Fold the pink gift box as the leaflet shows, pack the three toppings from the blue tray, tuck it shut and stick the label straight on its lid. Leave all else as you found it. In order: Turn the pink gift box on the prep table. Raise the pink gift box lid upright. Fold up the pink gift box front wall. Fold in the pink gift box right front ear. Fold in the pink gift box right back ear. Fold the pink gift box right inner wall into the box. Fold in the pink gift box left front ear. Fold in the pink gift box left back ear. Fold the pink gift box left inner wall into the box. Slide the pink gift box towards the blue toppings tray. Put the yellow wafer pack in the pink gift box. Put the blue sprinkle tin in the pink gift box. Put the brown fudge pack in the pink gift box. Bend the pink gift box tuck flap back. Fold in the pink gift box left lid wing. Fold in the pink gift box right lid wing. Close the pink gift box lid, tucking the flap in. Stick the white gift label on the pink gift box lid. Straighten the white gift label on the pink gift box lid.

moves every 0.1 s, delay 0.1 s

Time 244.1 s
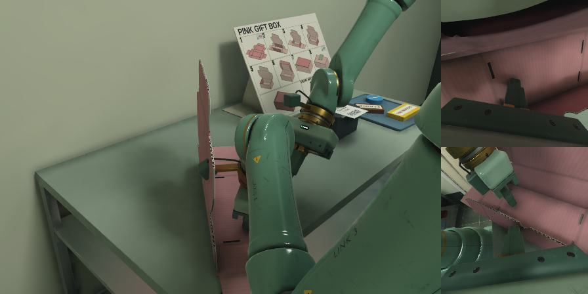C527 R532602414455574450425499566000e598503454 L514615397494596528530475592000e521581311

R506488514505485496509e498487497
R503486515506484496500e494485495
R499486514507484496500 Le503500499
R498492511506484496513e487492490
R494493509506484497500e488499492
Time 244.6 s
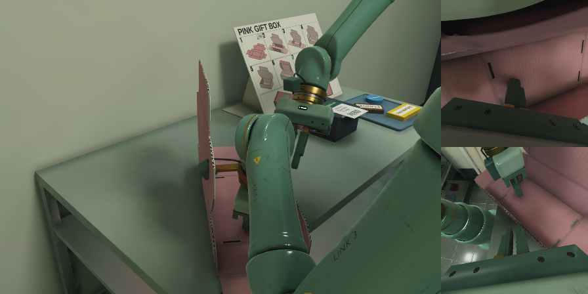C527 R536596421474581447409499542008e597496452 L514615397494596528530475592000e521581311

R494499507506484498507
R492499507505484499500e488507493
R491498506505484499505e489510493
R493499505506484499500e489510493
R494500503506484499500
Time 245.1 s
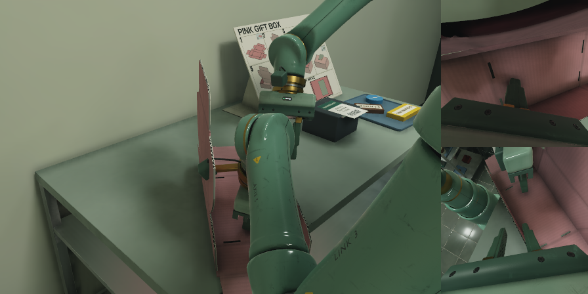C527 R531593426494587452401499510033e589499448 L514615397494596528530475592000e522580311

R497502502503490499500
R498500501
hold
hold
R500506498501498500500e502508503
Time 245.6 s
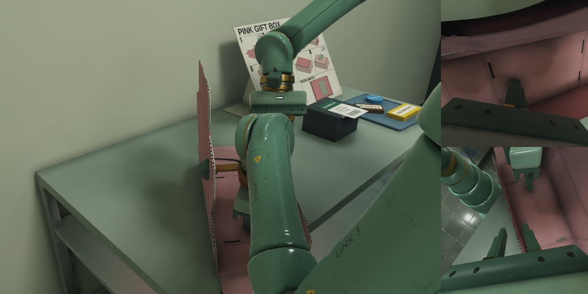C527 R530594426501589455400500498033e587501446 L514615397494596528530475592000e521581311

R501512495501496500500
R502516493501496500500e500517501
R501517493502495501500e500518501
R501517494501495501500e499518500
R500515495501496500500e499517499
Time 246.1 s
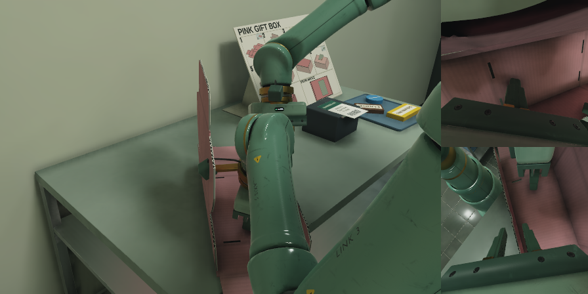C527 R531600424503590457400499491033e587507446 L514615397494596528530475592000e521581311

R499508497
hold
hold
hold
hold
R500500500500500500467
